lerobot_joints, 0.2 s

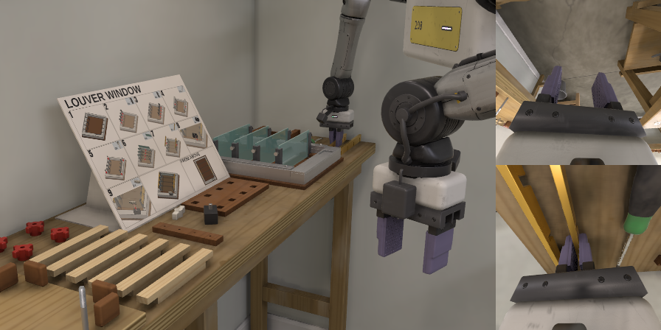R joints 9 96 -93 87 147 -12 63, 73 -695 19, 0 0 -100, 86 -51 0, 8. L joints 27 91 -63 136 63 -66 87, 266 401 160, 0 1 -100, -57 82 1, 52. Torso joints 556. Base. Camera 527 1003 453, -10 -95 -28, -99 10 0
{"right_j1.pos": 9.2, "right_j2.pos": 96.5, "right_j3.pos": -92.6, "right_j4.pos": 86.8, "right_j5.pos": 146.6, "right_j6.pos": -11.8, "right_j7.pos": 63.2, "right_grip.pos": 8, "left_j1.pos": 27.3, "left_j2.pos": 90.8, "left_j3.pos": -63.1, "left_j4.pos": 136.1, "left_j5.pos": 62.5, "left_j6.pos": -65.8, "left_j7.pos": 86.8, "left_grip.pos": 55, "t1.pos": 556.4, "forward.pos": 0.0, "left.pos": 0.0, "turn_left.pos": 0.0}

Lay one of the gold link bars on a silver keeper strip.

{"right_j1.pos": 8.8, "right_j2.pos": 97.3, "right_j3.pos": -92.1, "right_j4.pos": 87.7, "right_j5.pos": 146.0, "right_j6.pos": -11.8, "right_j7.pos": 63.9, "right_grip.pos": 5, "left_j1.pos": 27.3, "left_j2.pos": 90.7, "left_j3.pos": -63.1, "left_j4.pos": 136.1, "left_j5.pos": 62.5, "left_j6.pos": -65.9, "left_j7.pos": 86.8, "left_grip.pos": 55, "t1.pos": 556.5, "forward.pos": 0.1, "left.pos": 0.1, "turn_left.pos": 0.0}
